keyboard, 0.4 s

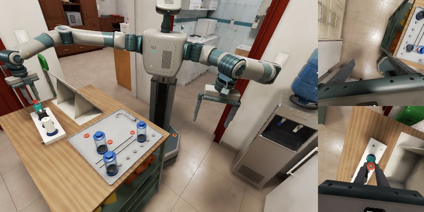R -717 554 727, 0 100 0, 45 0 89, 31. L 267 429 489, 0 100 0, -97 0 24, 128. Base. Camera 727, 5 60 80, 100 -8 0

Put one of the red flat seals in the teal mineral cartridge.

R> d1 f7 x8
